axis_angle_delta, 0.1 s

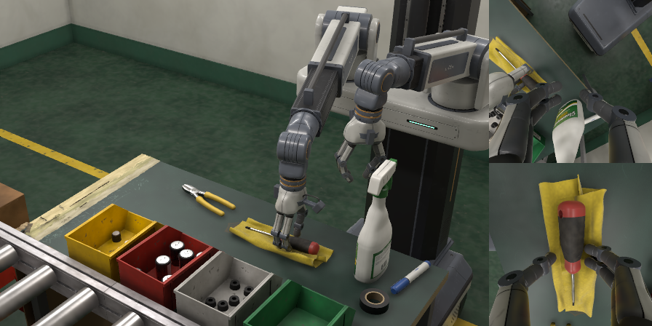R 619 6 25, 0 0 -100, 100 4 0, 42, tips 0 -30 145, 12 29 147, -12 29 147. L 488 102 173, 1 -7 -100, -71 70 -5, 26, tips 0 22 145, 12 -21 146, -12 -21 146. Camera 1744 676 990, -70 -50 -50, -58 82 0

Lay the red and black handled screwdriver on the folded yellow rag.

right position: 0.0 0.0 0.0; gripper: 4.0; thumb: 0.0 0.1 0.0; index: 0.0 0.0 -0.1; middle: 0.0 -0.1 0.0
left position: 0.0 0.0 0.0; gripper: 2.6; thumb: 0.0 0.0 0.0; index: 0.0 0.0 0.0; middle: 0.0 0.0 0.0
